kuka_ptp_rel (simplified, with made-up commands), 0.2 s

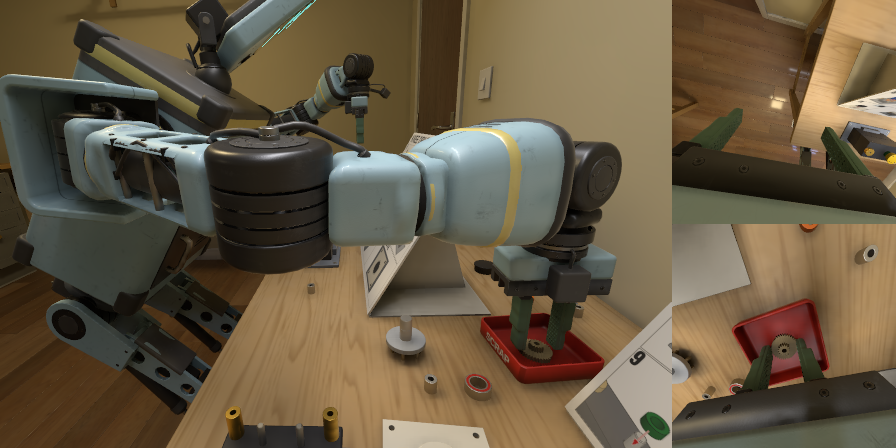R joints 116 38 -83 63 -96 89 -65, 652 -332 26, 0 0 -100, 100 -1 0, 34. L joints 136 66 -73 108 105 -115 47, 448 363 248, 0 0 -100, 0 -100 0, 110. Torso joints 300. Base. Camera 425 -680 297, -6 95 -30, 100 5 -5

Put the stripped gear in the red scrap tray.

R: PTP_REL {A1 1.14, A2 0.33, A3 0.36, A4 0.68, A5 0.37, A6 1.41, A7 0.32}
